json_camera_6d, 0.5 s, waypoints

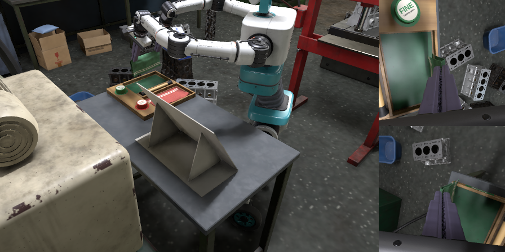R -178 -431 1645, -30 54 79, 68 70 -22, 2. L -287 -355 1546, -30 54 79, -68 -70 22, 2. Base. Camera 816, 0 -80 -60
{"right": {"position": [-0.178, -0.431, 1.645], "rotation": [0.670, -0.469, 0.575, 0.679, 0.700, -0.221], "gripper": 0.002}, "left": {"position": [-0.287, -0.355, 1.546], "rotation": [-0.667, 0.471, -0.577, -0.683, -0.696, 0.221], "gripper": 0.002}, "base": [0.000, 0.000, 0.000]}

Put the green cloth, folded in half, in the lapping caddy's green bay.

{"right": {"position": [-0.217, -0.387, 1.656], "rotation": [0.738, -0.402, 0.541, 0.563, 0.810, -0.166], "gripper": 0.004}, "left": {"position": [-0.338, -0.323, 1.564], "rotation": [-0.741, 0.401, -0.538, -0.559, -0.812, 0.165], "gripper": 0.004}, "base": [0.000, 0.000, 0.000]}
